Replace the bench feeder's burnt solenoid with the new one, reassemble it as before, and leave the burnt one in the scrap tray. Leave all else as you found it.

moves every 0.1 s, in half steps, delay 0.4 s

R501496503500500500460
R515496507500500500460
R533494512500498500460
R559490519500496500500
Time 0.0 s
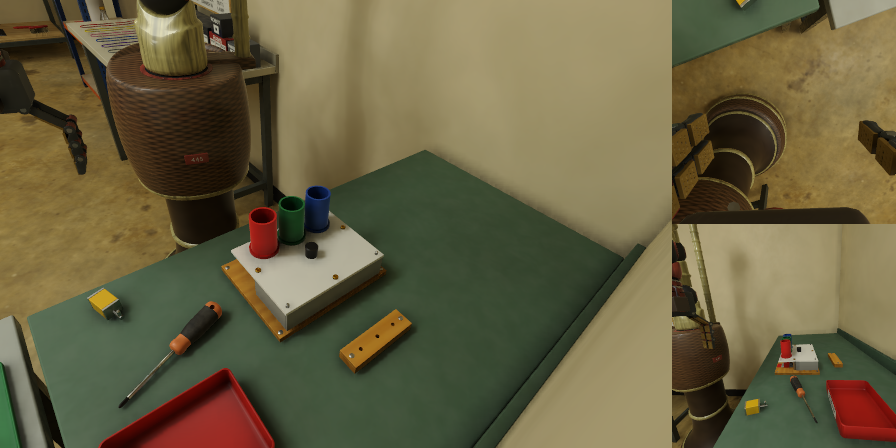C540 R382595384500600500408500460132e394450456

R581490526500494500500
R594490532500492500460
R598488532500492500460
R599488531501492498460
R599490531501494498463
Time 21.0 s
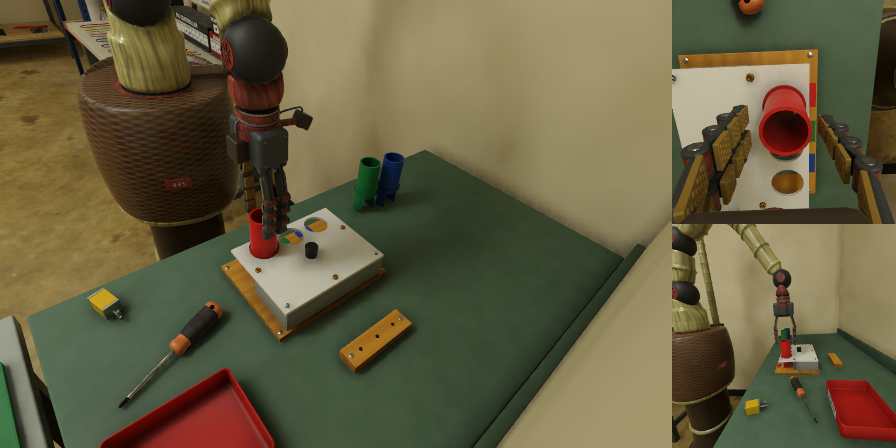C540 R478607381499600501435499576067e437456433

hold
hold
Re508496491
hold
hold
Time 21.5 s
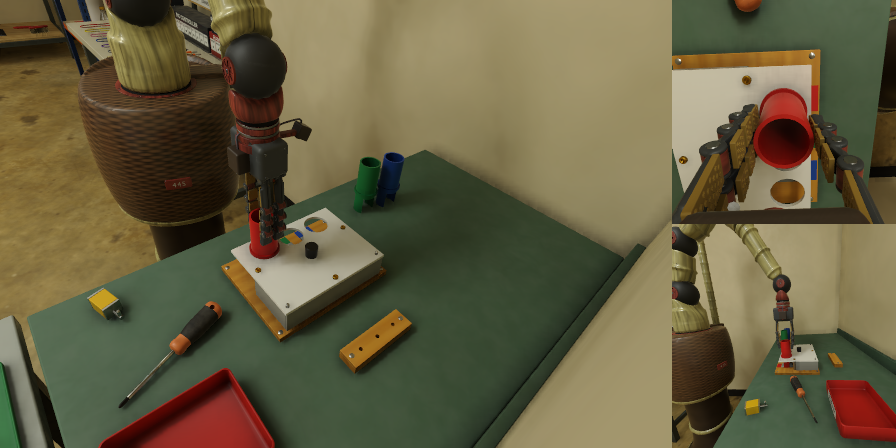C540 R478611381500600500435500576048e439458431

R497476501
R497450501
R497422501
R498404503
R502404508
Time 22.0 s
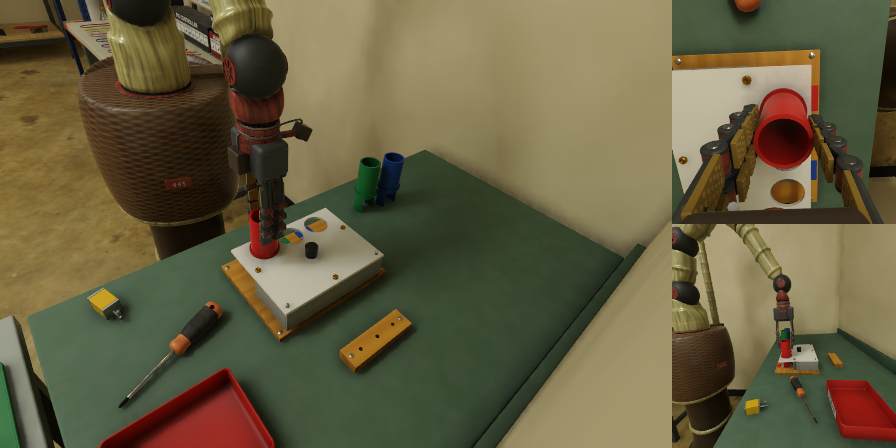C540 R478610381499600500435499576047e439458430

R511418516
R523444534
R537470553
R550494570
R558506580
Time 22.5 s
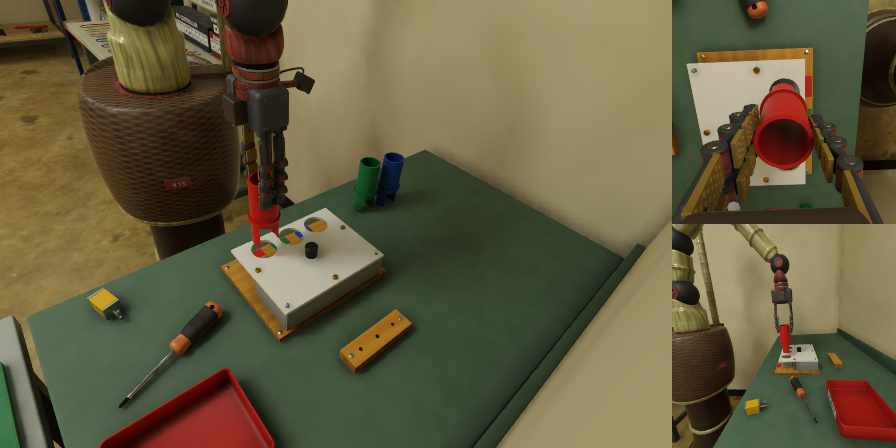C540 R479589382500600499435501576047e432448440

R559512586
R559512586
R559512586
R559514586
R559514586
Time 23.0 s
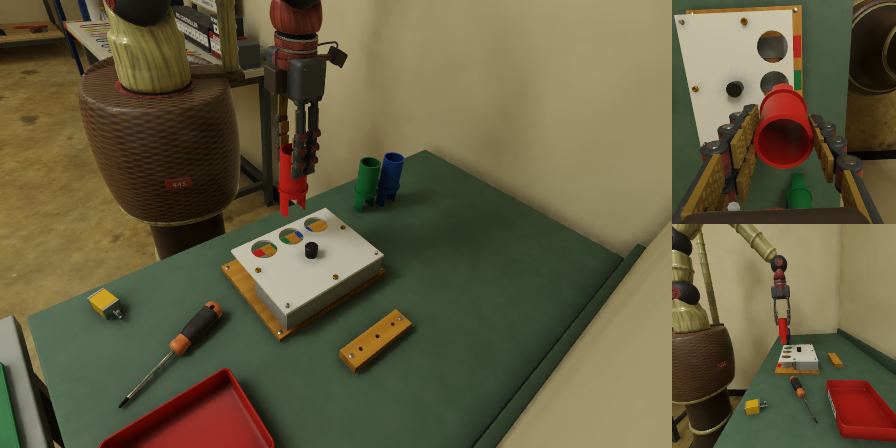C540 R492585399499600499435500576047e434445450

R558516583
R551528571
R538544555
R520566535
R508580517
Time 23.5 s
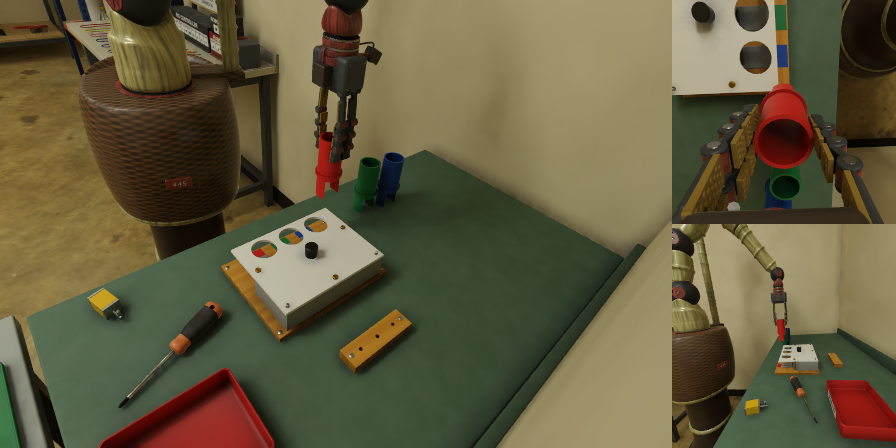C540 R509590422499600499435500576047e442447457

R501574506
R498556503
R496534502
R494520501498498499520
R497506501498500499500
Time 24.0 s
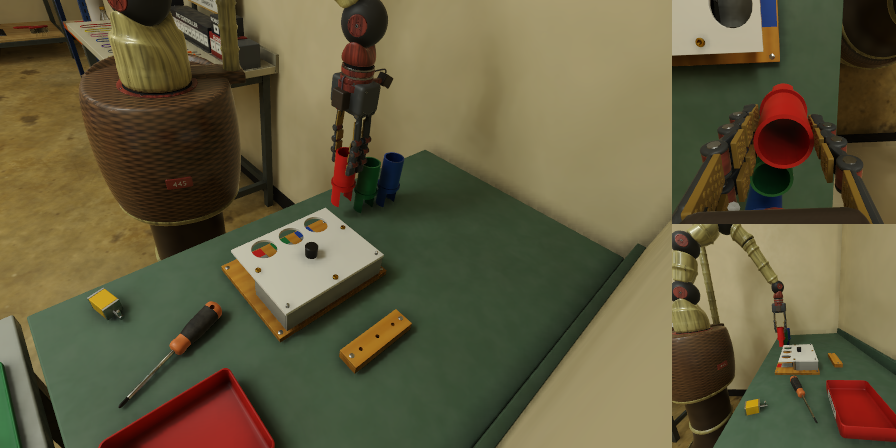C540 R517607433499600500435499576047e455455458

hold
hold
hold
hold
hold
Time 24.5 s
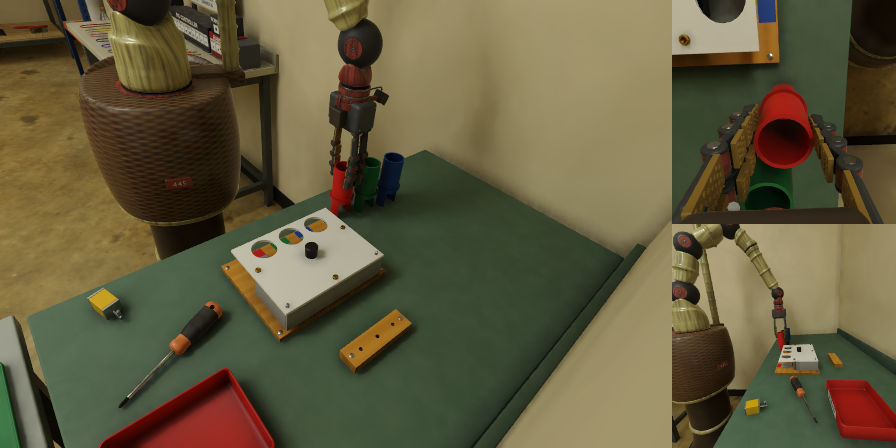C540 R517614433500600500435500576047e460460456

hold
hold
hold
R497476501
R497452501
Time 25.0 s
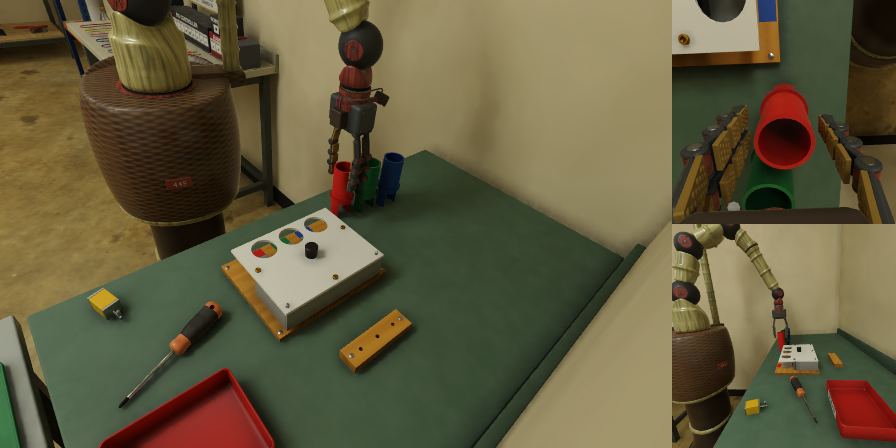C540 R517614433500600500435500576068e461460456

R497430501
R494424498500502500460
R490436486500508500460
R482458472502516501460
R470486454502530501500
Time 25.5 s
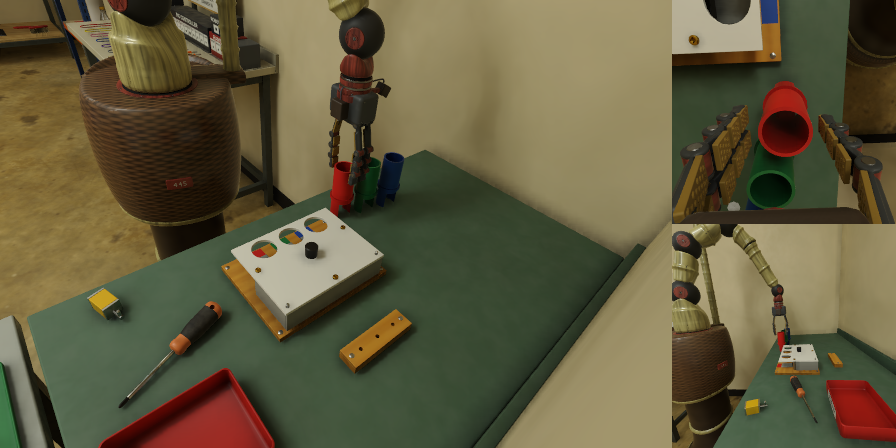C540 R517608433500600500435500576068e458457457

R462506437500540500500
R452518424499546502460
R446522418499552502460
R444524416497554501500
R446524418497554501500
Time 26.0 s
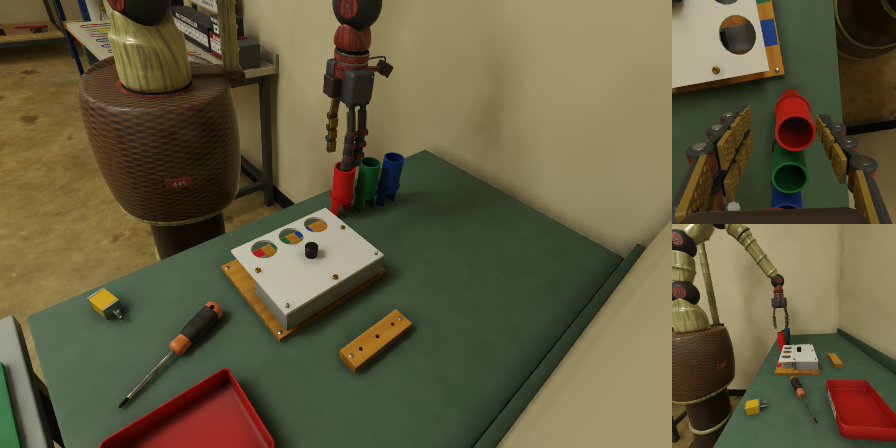C540 R513597425500600500449500586059e449451457

R446522418497554501500
R447522416497554501500
R446522415497554501500
R446524415497554501500
R446524415497554501500
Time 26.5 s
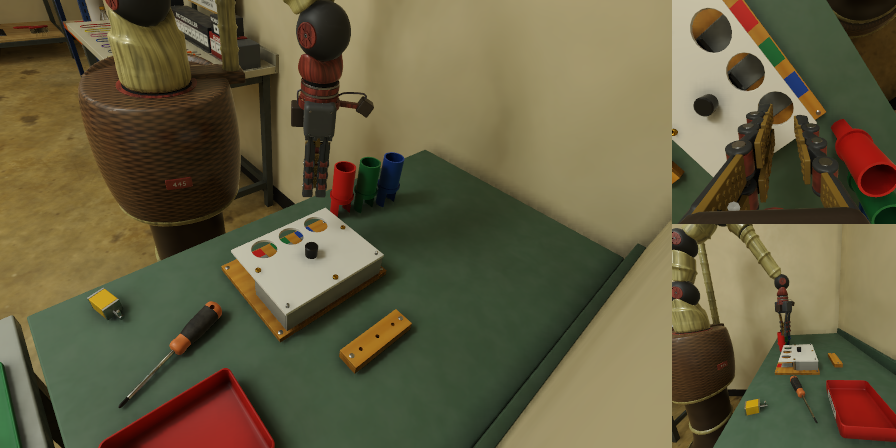C540 R499604402500600501496499600016e446454445

R446524418497552501500
R453520425497546501500
R462518437497538501500
R473522461497526501500
R486522481497514501500
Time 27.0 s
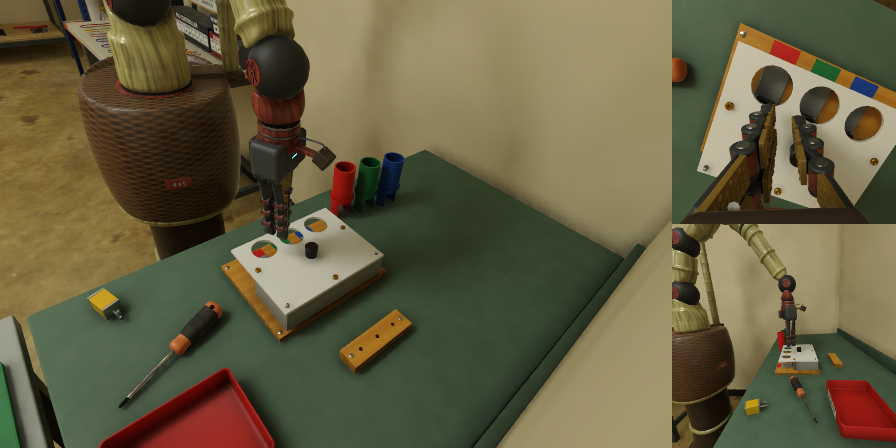C540 R485611379500600501546499589015e443460430

R493514496
hold
hold
hold
hold
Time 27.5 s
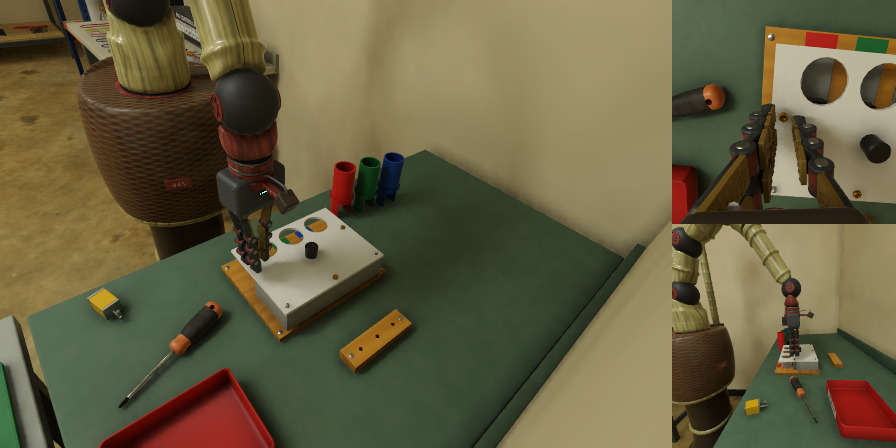C540 R478617367500600501567500574015e441466420

hold
R499500502
R498514503
R496526502
R497524501
R498512499500500500491
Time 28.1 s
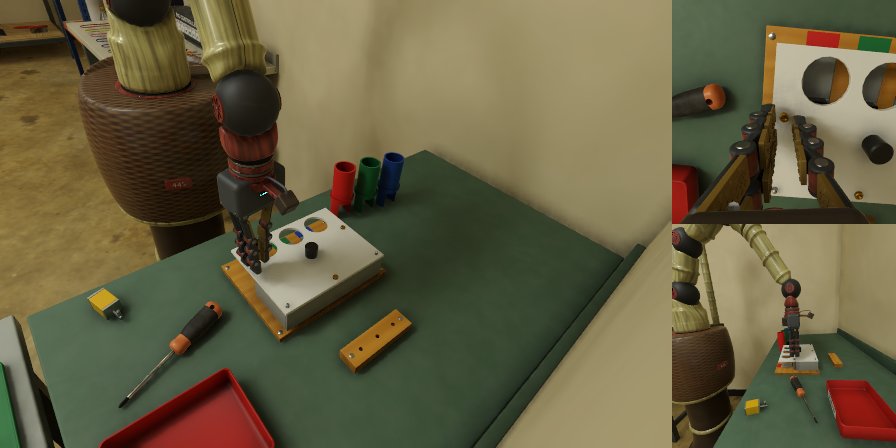C540 R478618366500600500567500574015e441466420

R497502501
hold
hold
hold
hold
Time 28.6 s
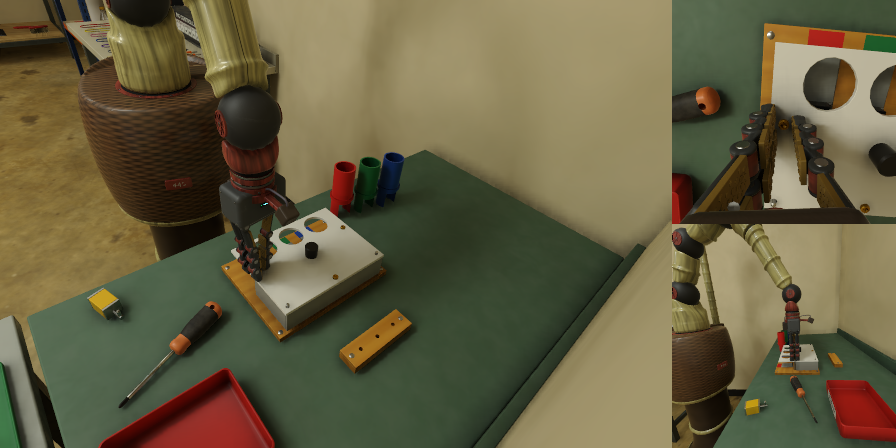C540 R478623367500600500567500574015e443469418

hold
hold
R496500502500450500500
R496500502500400500500
R494500501500384500500
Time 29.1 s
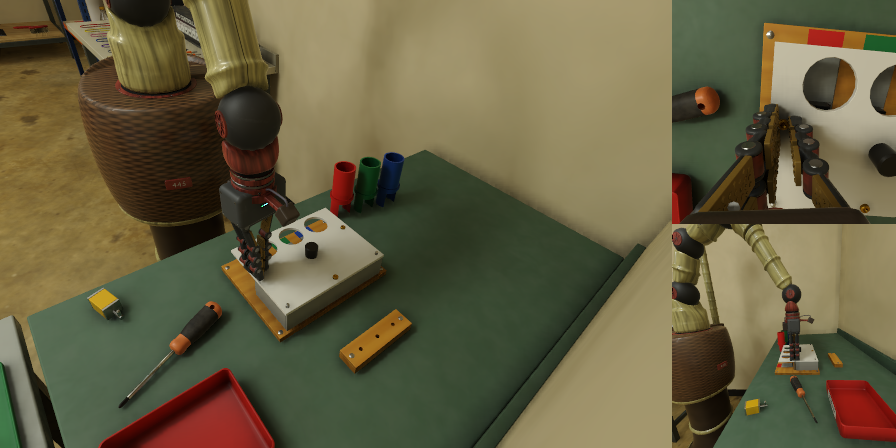C540 R478623367500600500567500574008e443469418

R494500501501382498500
R496500500501380498500
R496500500500380500500
R496500500500380500500
R496500500500380500500
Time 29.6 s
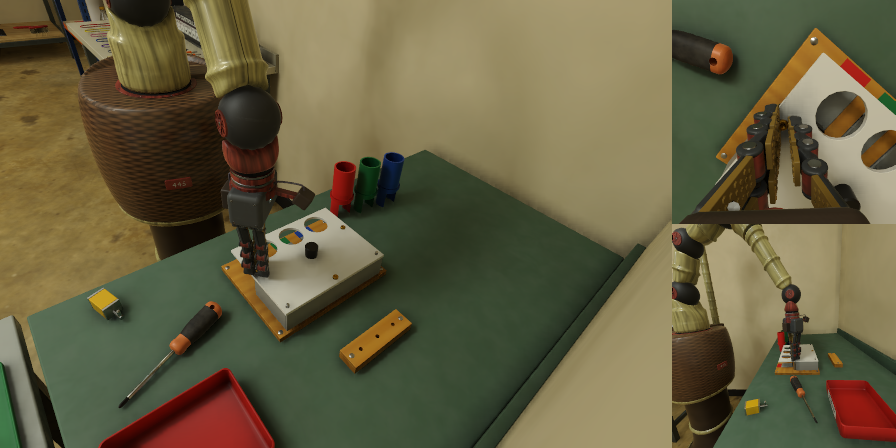C540 R478623367500600500504500600007e443469418

R496500500500380500500
R496500500500380500500
R497500498500382500500
R497500498500382500500
R497500498500380500500
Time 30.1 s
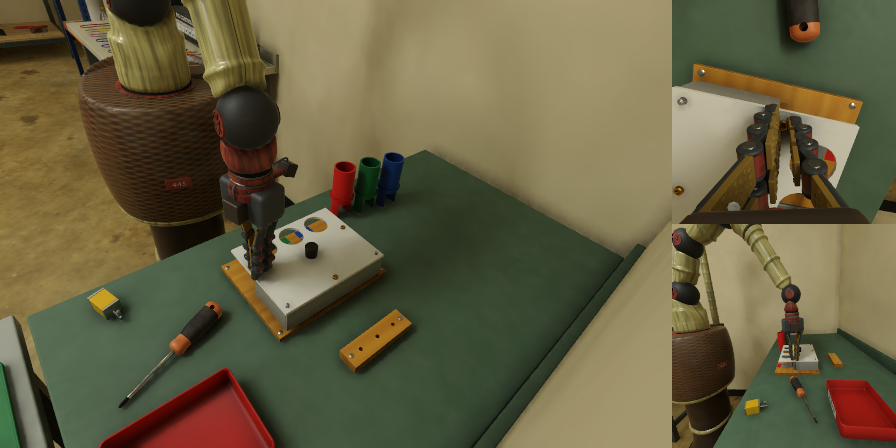C540 R477623367500600500412500547007e442469418

R498500499500380500500
R498500499500380500500
R498500499500380500500
R497500501500380500500
R497500501500380500500
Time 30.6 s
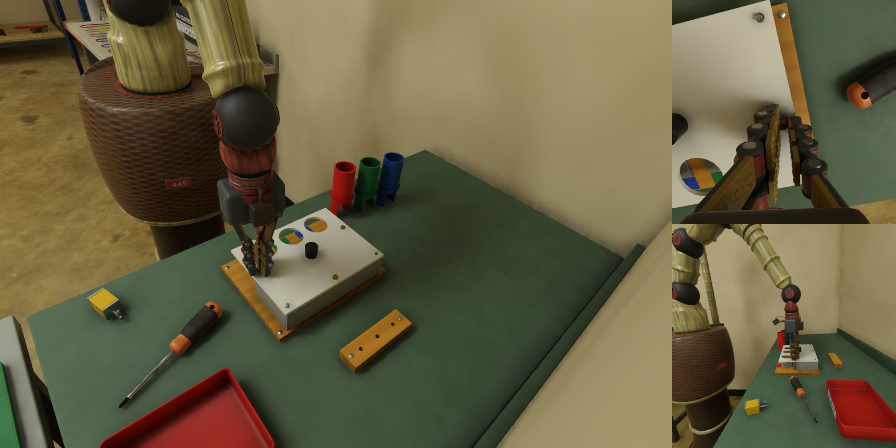C540 R477623366500600500419500441007e442469418

R497500501500382500500
R497500501500382500500
R497500501500380500500
R497500501500380500500
R497500501501380498500
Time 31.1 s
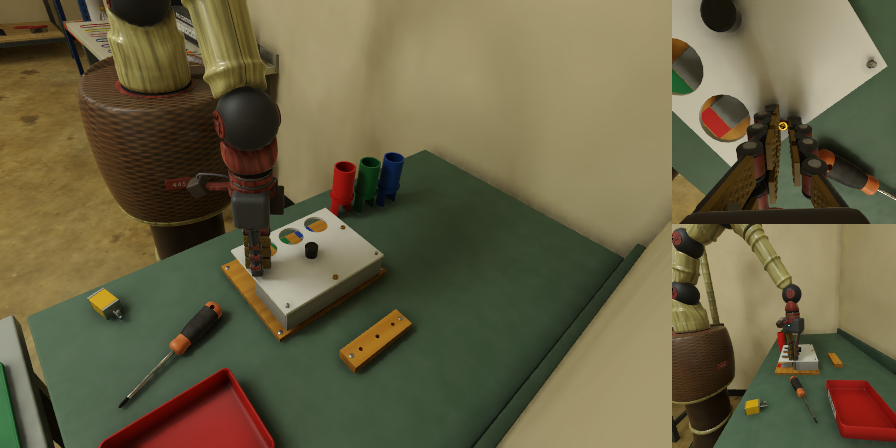C540 R478623366500600500518500402007e442469418

R497500501501380498500
R496502502498382499500
R496502502498390499508
R497500501500430500500
R497500501500484500500
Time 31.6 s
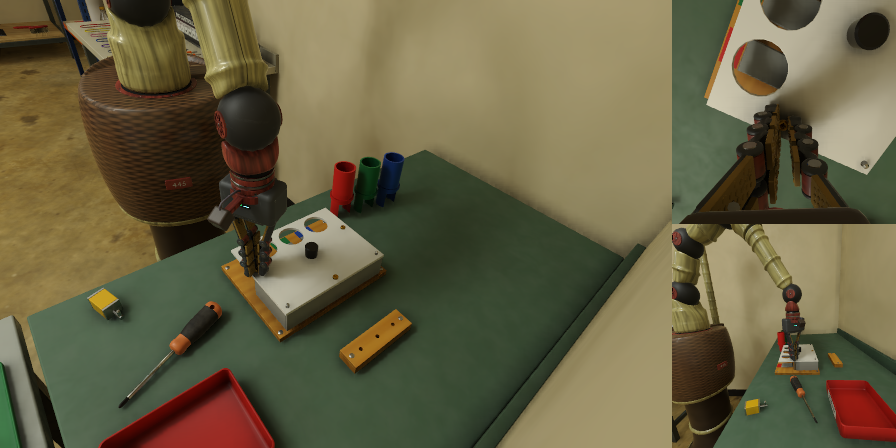C540 R478623366500600501596500474007e443469418

R496500500500546500500
R496498500498594499500
R497496501498614499500
R497494501499618502500
R497494501499618502500
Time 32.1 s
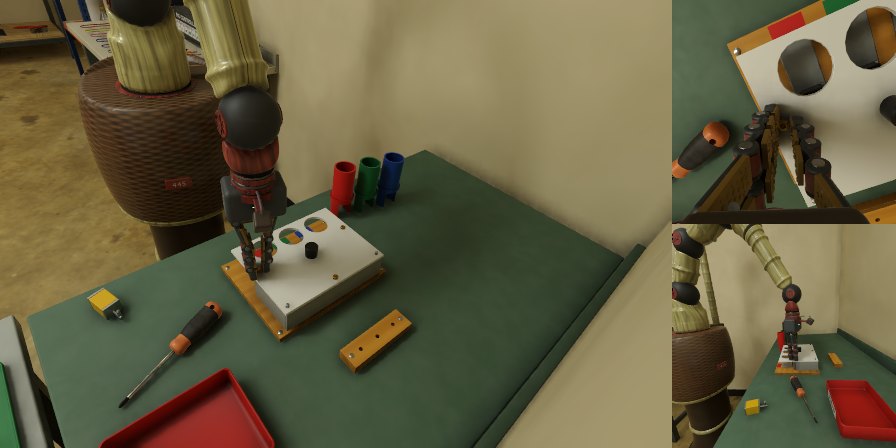C540 R478623367500600500596500529014e443469418

R497494501500618500500
R497496501500618500500
R497496501500618500500
R497496501500618500500
R496496500500618500500
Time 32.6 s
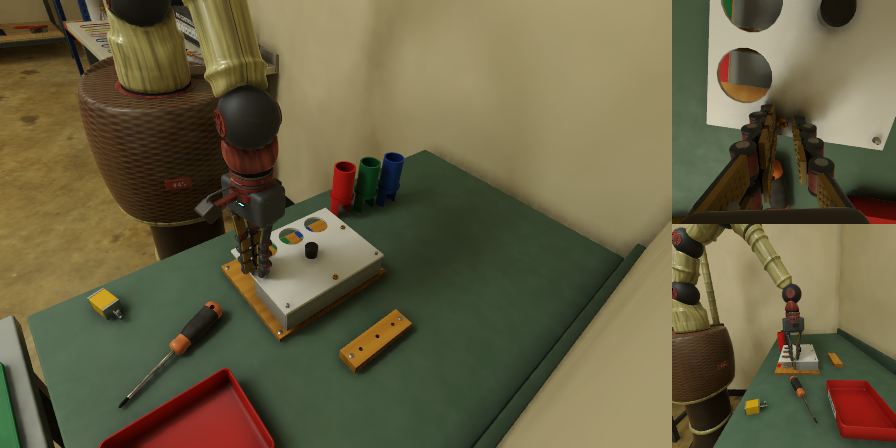C540 R478622366500600500571500430015e442469418

R496496502499618502500
R496496502499616502500
R496496502500616500500
R496498502498618499500
R496498502498618499500
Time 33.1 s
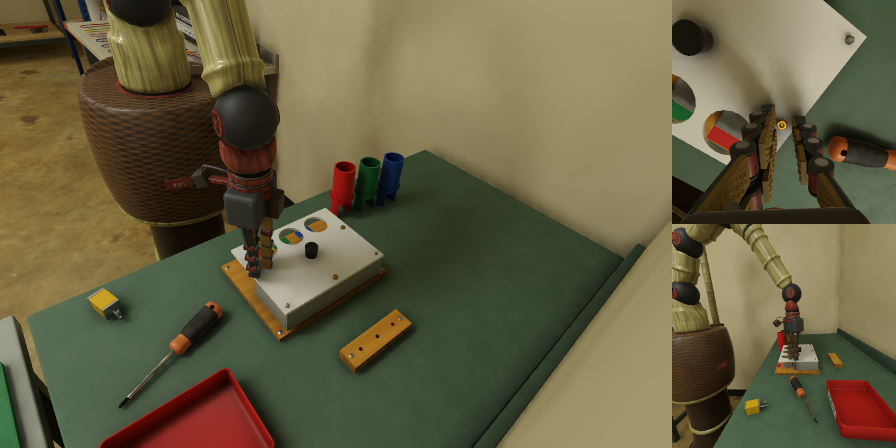C540 R477622366500600500468500405015e442469418

R498496503500618500500
R499496502500618500500
R499498502500618500500
R498498503500618500500
R496496502500618500500
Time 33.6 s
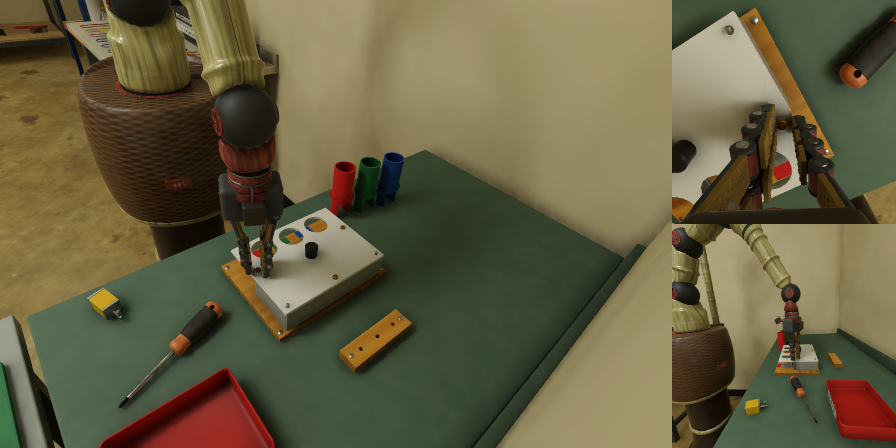C540 R477622366500600500401500487015e442469419

R499496502500616500500
R499496502500616500500
R499496502499618502500
R499496502497618501500
R500498500498618499500
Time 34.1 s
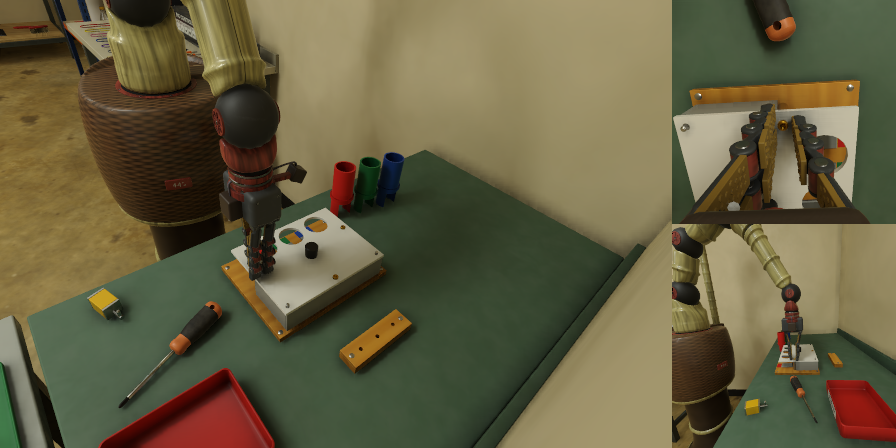C540 R477622367500600500445500584015e442469419

R497500501500610500492
R497502501500568500500
R497502501498526499500
hold
R497500501
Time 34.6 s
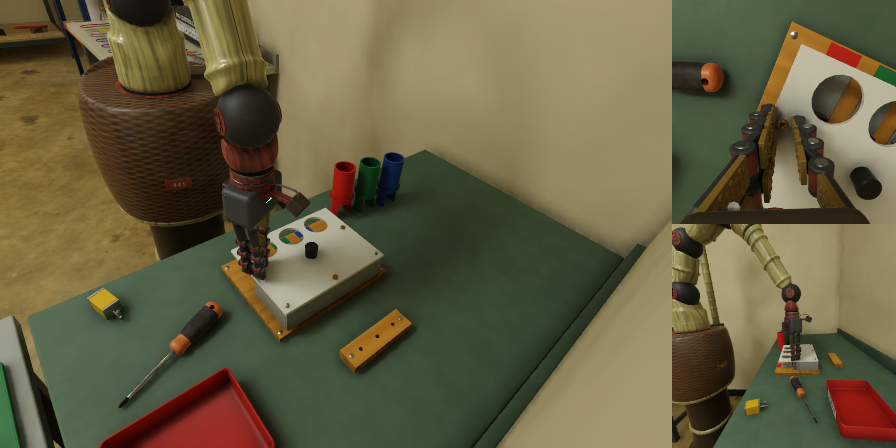C540 R478622367500600500551500586015e442469419

hold
hold
hold
hold
R497498501500448500500
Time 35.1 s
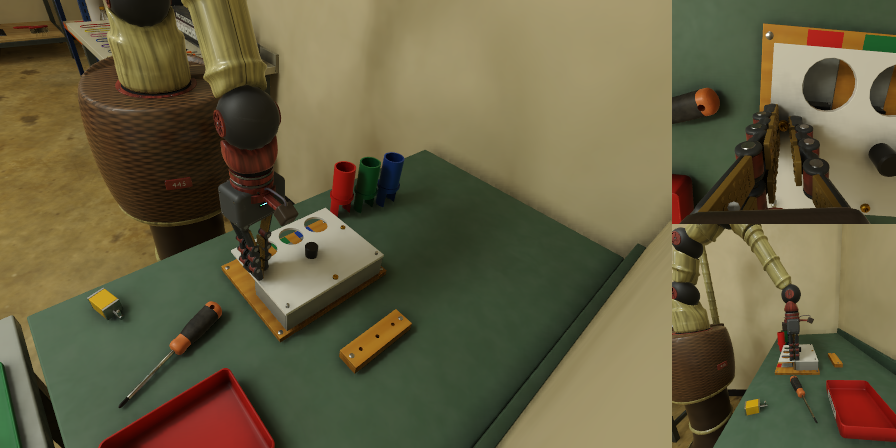C540 R478623367500600500568500574008e442469419

R494498501500400500500
R494498501500382500500
R494498501500380500500
R496498500500380500500
R496498500500380500500
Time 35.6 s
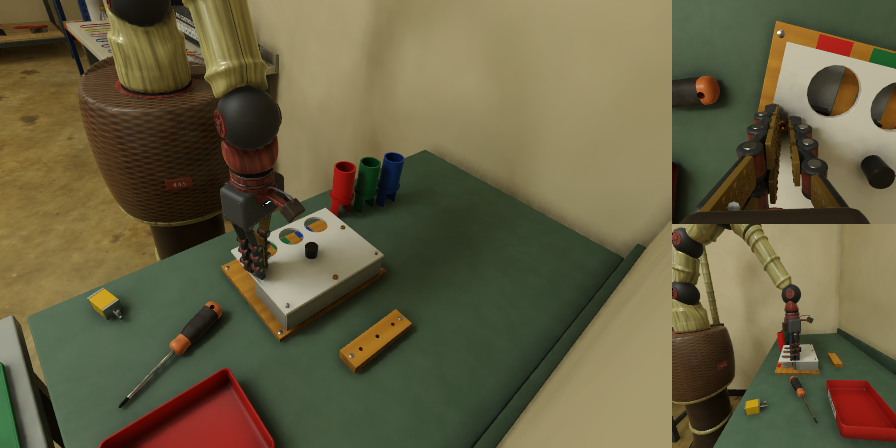C540 R478623367500600500547500588007e442469418

R494498498500378500500
R496498500500378500500
R497498498500380500500
R497498498500380500500
R497498498500380500500
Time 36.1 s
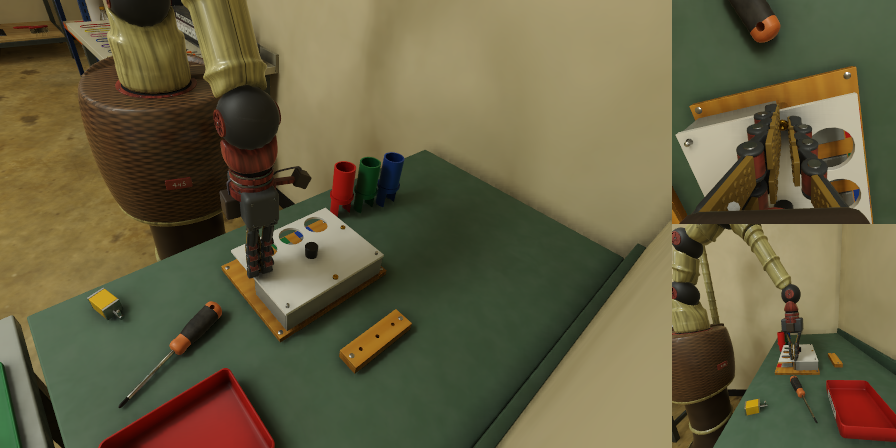C540 R478623367500600500441500581007e442469419

R497498498500380500500
R497498498500380500500
R498498499500380500500
R498498499500380500500
R498498499500380500500
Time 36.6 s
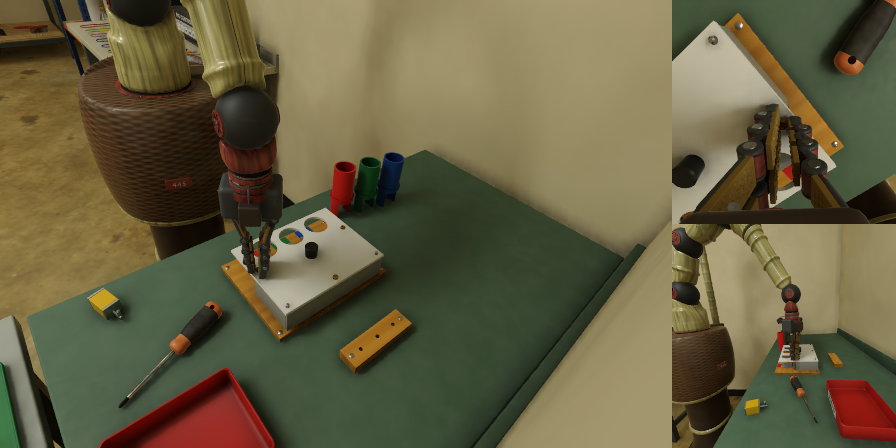C540 R477623367500600500402500482007e442469418

R498498499501380498500
R497498501501380498500
R499498502498380499500
R499498502498378499500
R499498502500378500500
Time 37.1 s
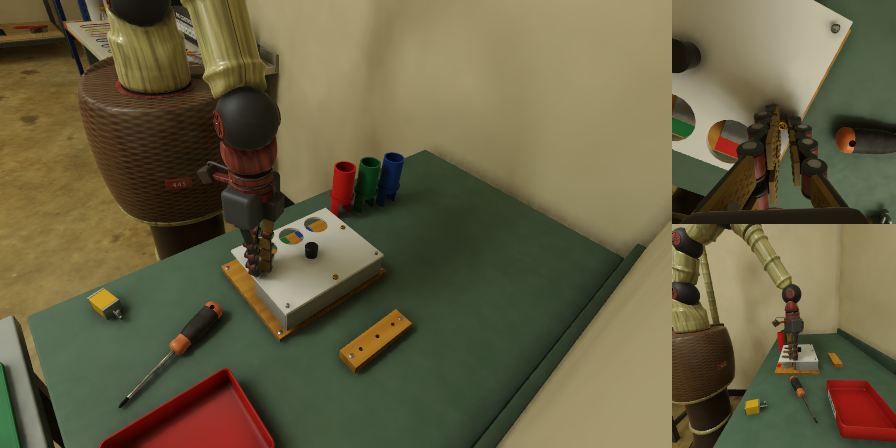C540 R477623366500600500473500404007e442470418

R497498501500380500500
R496498502500382500500
R496500502500382500500
R496500502500382500500
R496500502501390498508
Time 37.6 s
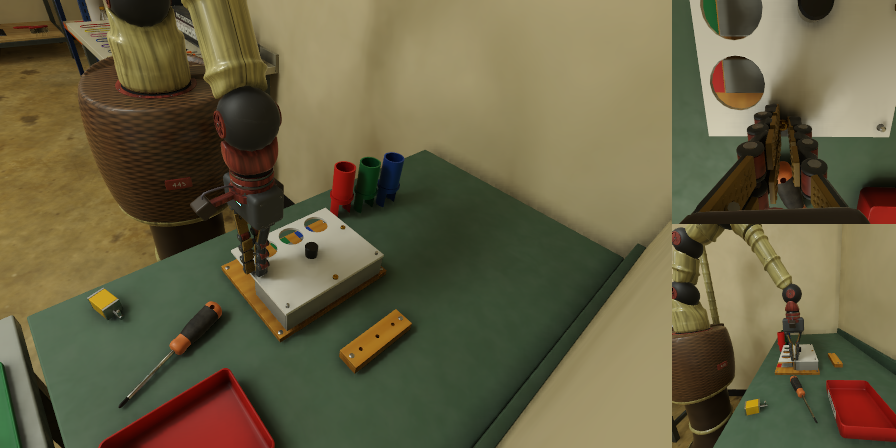C540 R478623366500600501576501435007e442470418

R496500502499432497500
R494500501498486499500
R496498500500548500500
R496498500500596500500
R496498500499616502500
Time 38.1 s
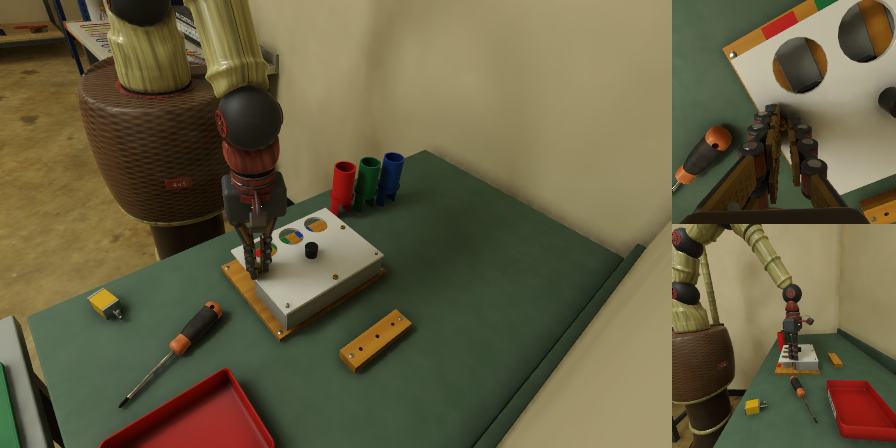C540 R478622367500600501594500533007e442470418

R497496501499618502500
R499494502498618499500
R497494501498618499500
R494496501500618500500
R497496501500618500500
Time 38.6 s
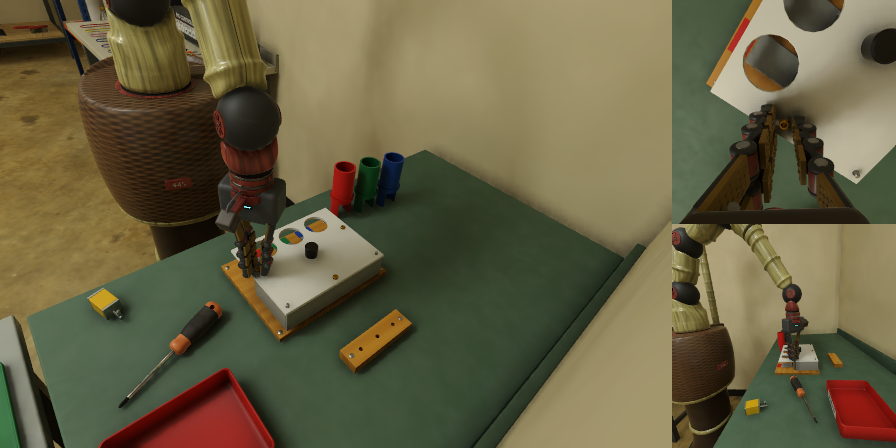C540 R478622366499600501595501468015e442470418

R497498501500618500500
R497498501499618502500
R496496502500618500500
R496496502500616500500
R496496502500616500500
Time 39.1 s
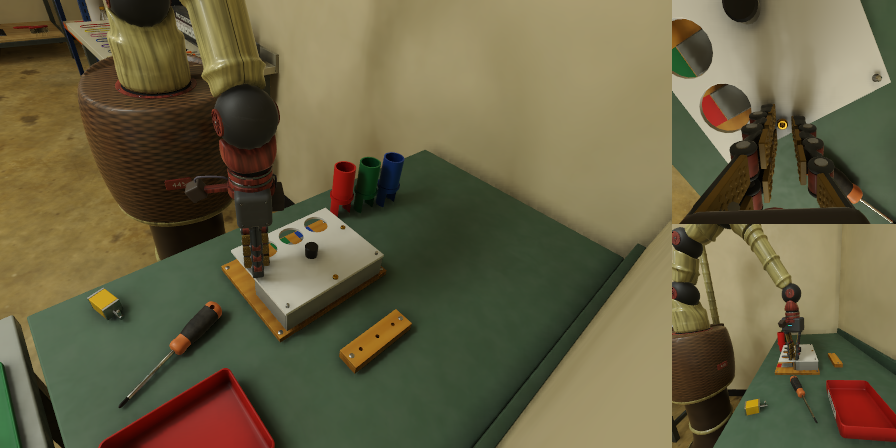C540 R478622366500600500512500401015e442469419

R497496501500618500500
R496496502500618500500
R496498502500618500500
R498498503500618500500
R499496502500618500500
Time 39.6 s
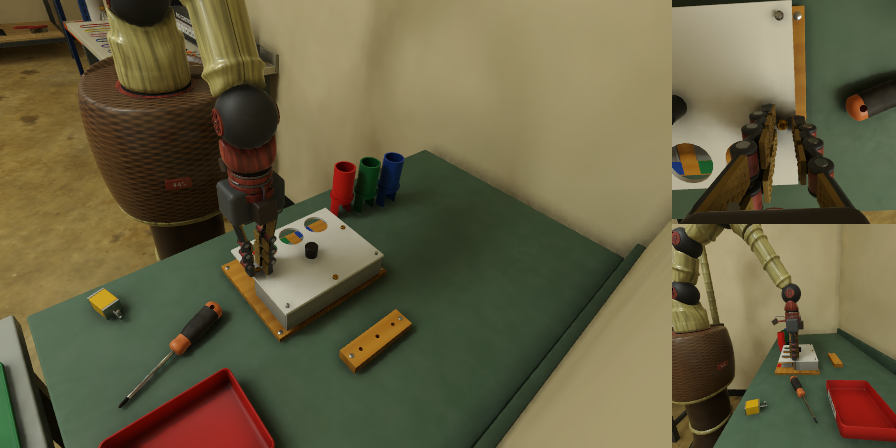C540 R477622366500600500416500445015e442469419

R499496502500618500500
R499496502499618502500
R498496503499616502500
R499496502498616499500
R497498501498618499500
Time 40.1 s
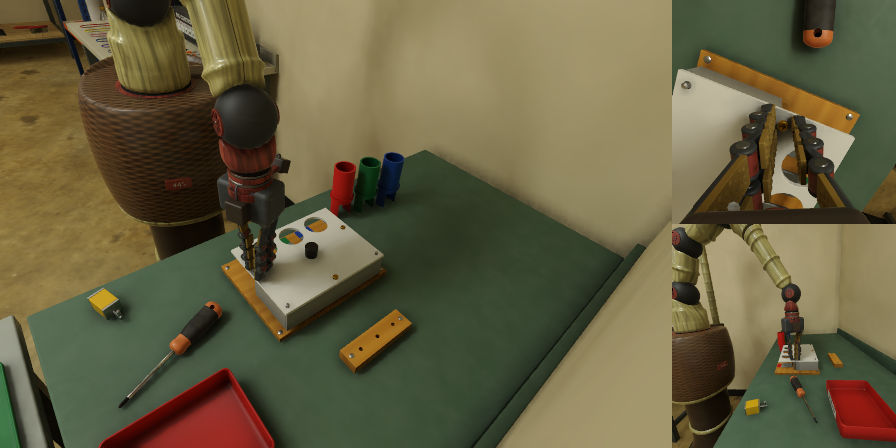C540 R477622366500600500414500552015e442469419

R497498501500618500500
R499498502500618500500
R499498502500610500492
R499500502500568500500
R497500501500526500500
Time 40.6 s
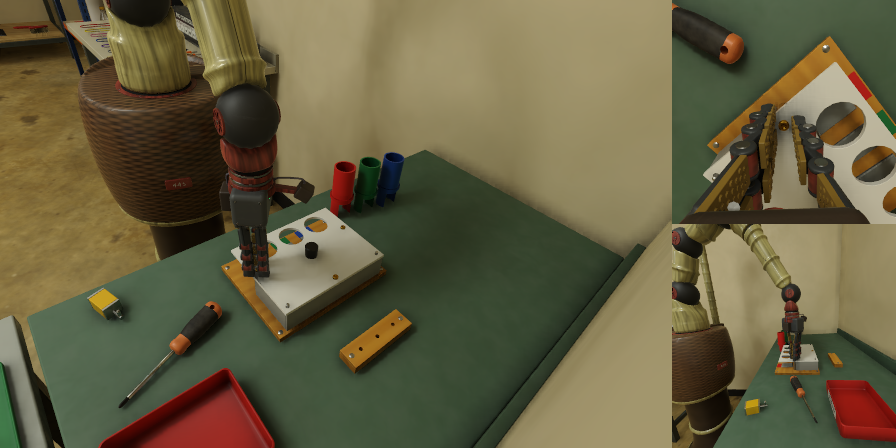C540 R477622367500600500509500600015e442469419

hold
hold
hold
hold
hold
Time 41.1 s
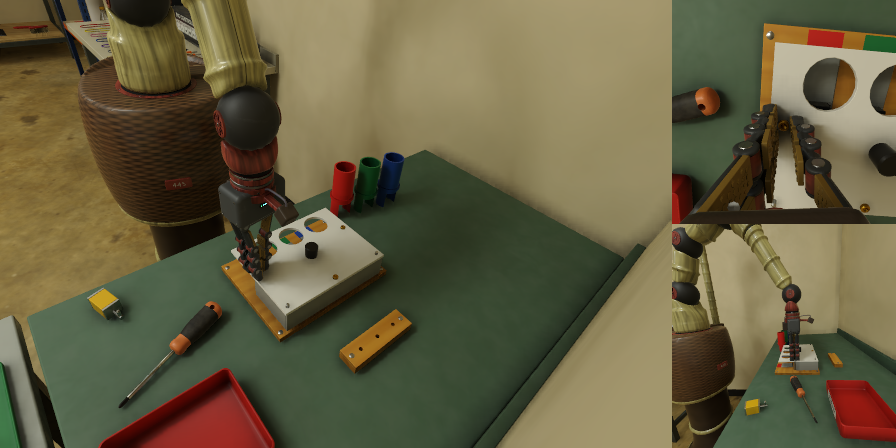C540 R478623367500600500568500574009e442470419

R497498501500450500500
R496498502500400500500
R494498501498382499500
R494498501498382499500
R496498500500382500500
R496498500502382501500
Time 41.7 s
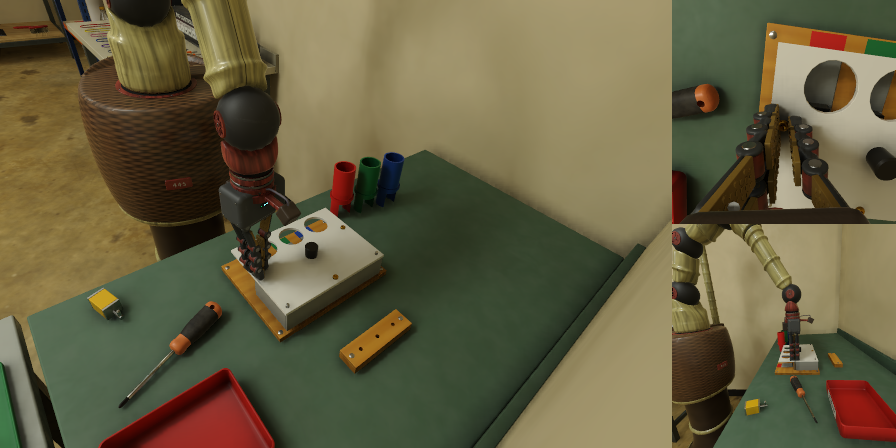C540 R478623367500600501556500583008e442470419

R496498500500382500500
R496498500500382500500
R496498500500382500500
R496498500500382500500
R497498498500382500500
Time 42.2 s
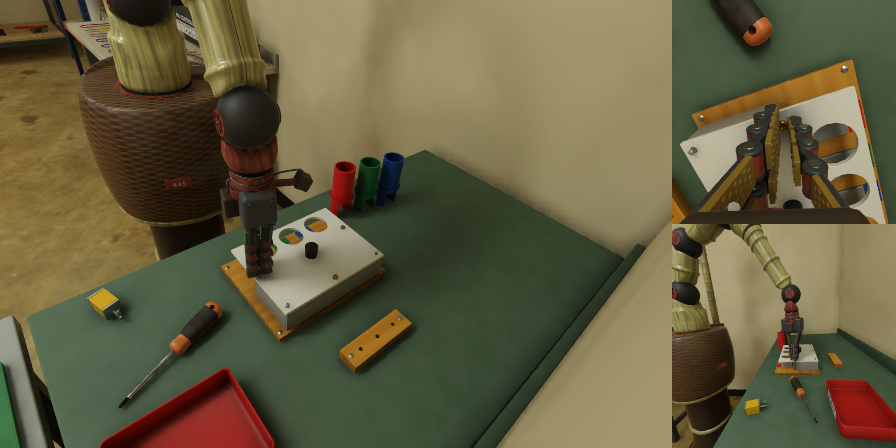C540 R478623367500600500450500587008e442470419

R497498498502382501500
R497498498500382500500
R498498499500382500500
R498498499500382500500
R498498499500382500500
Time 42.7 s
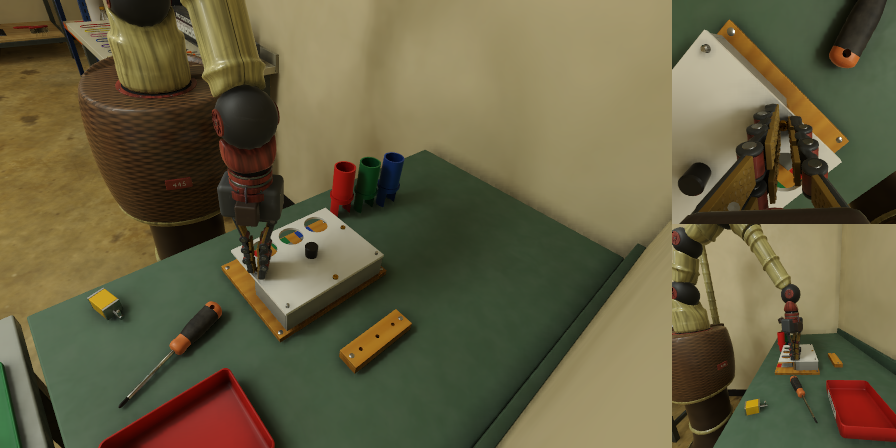C540 R477623367500600500400500492007e442469419

R497498501500382500500
R497498501500382500500
R497498501500382500500
R497498501501382498500
R497498501501382498500
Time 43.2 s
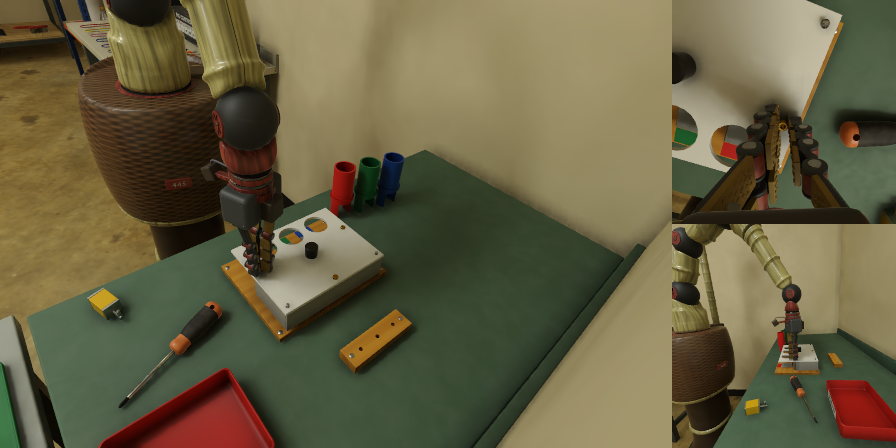C540 R478623366500600501464501407007e442470418

R497498501498382499500
R497498501498382499500
R497498501500382500500
R496498502500382500500
R496498502500390500507
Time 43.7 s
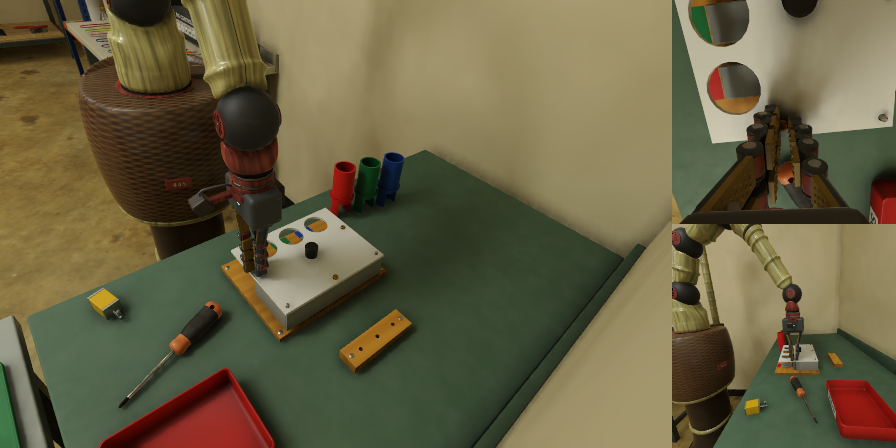C540 R478622366500600501568501427007e442470418

R497498501500434500500
R496498500500486500500
R496496500500548500500
R496496500500596500500
R497496501498614499500
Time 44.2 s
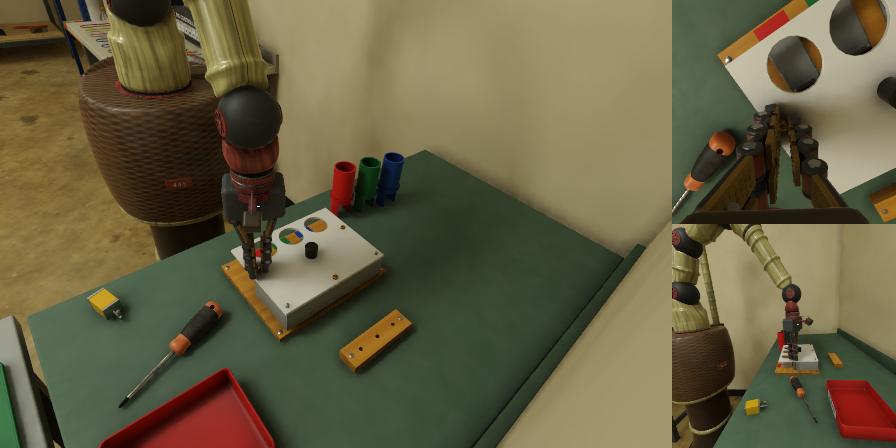C540 R478622367500600500596500527007e442470419

R499494502497618501500
R499494502500618500500
R497496501500618500500
R496498500500618500500
R497496501500618500500
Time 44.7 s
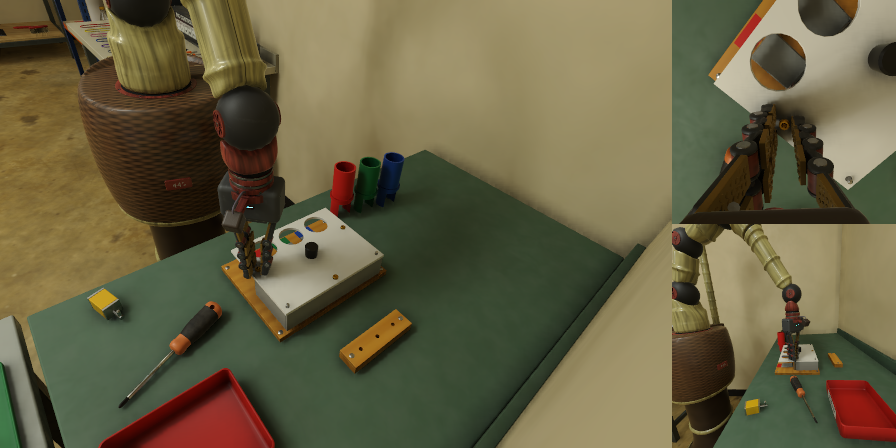C540 R478622366500600500598500479014e442470419

R497496501500618500500
R497496501500616500500
R496498502500616500500
R496496502499618502500
R496496502499618502500
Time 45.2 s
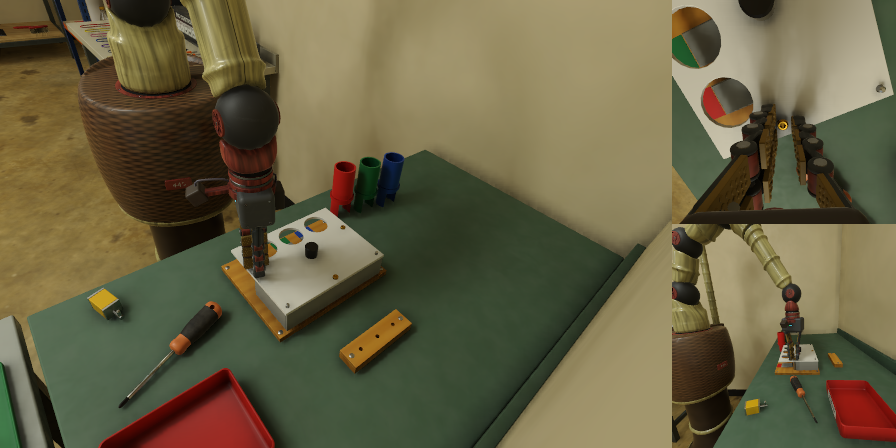C540 R478622366500600500523500403014e442469419

R497496501500618500500
R497498501500618500500
R497496501500618500500
R498496503498618499500
R498496503498618499500
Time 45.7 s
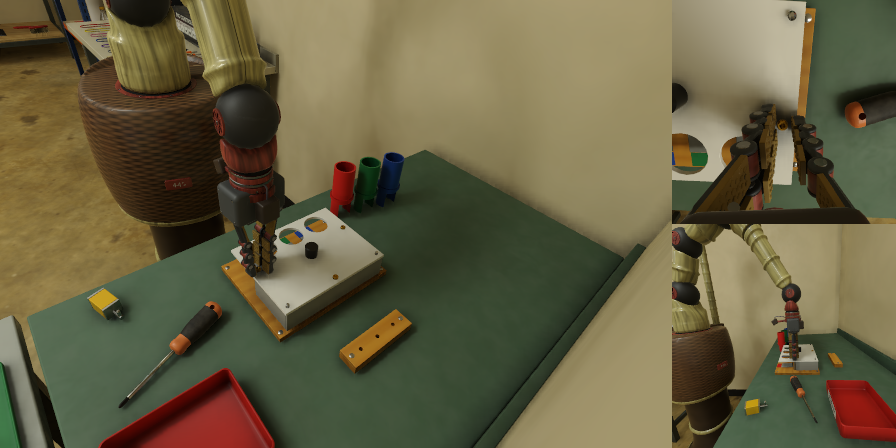C540 R477622366500600500423500436014e442469419

R498496503500616500500
R497496501500616500500
R499498502500618500500
R499498502500618500500
R499496502500618500500
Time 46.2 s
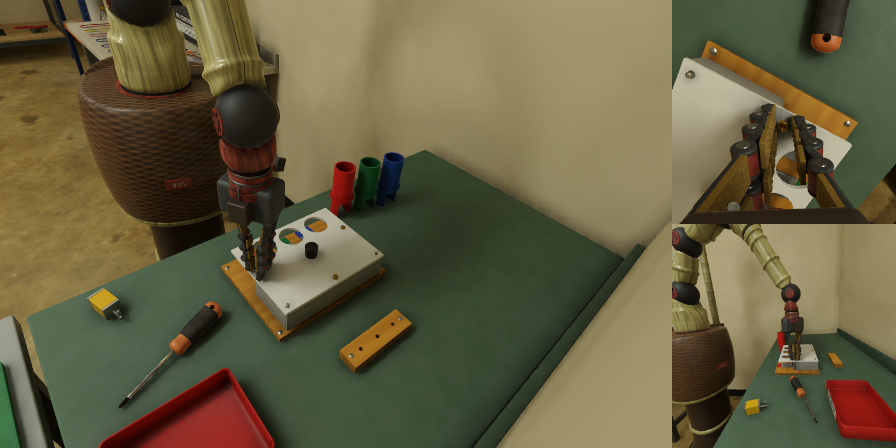C540 R477622367500600500409500542014e441469419

R499496502499618502500
R499496502499618502500
R499498502498610499493
R497500501498568499500
R497500501500524500500
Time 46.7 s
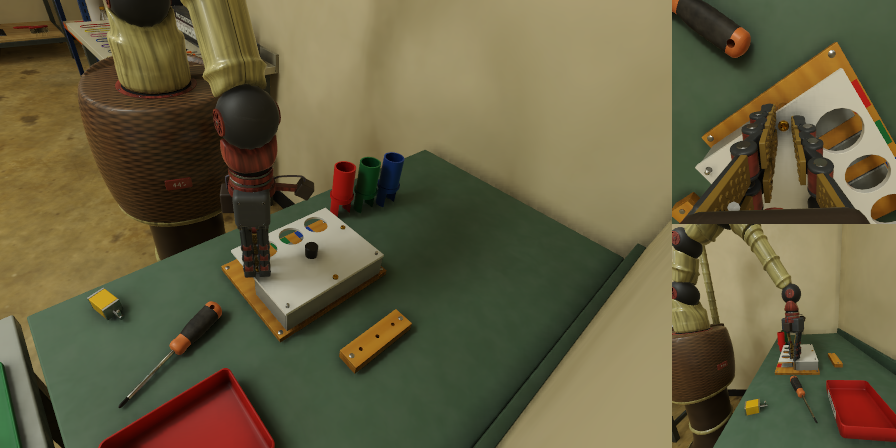C540 R478622367500600500498500600014e442469419

hold
R497496501
hold
hold
R497496501500500500497
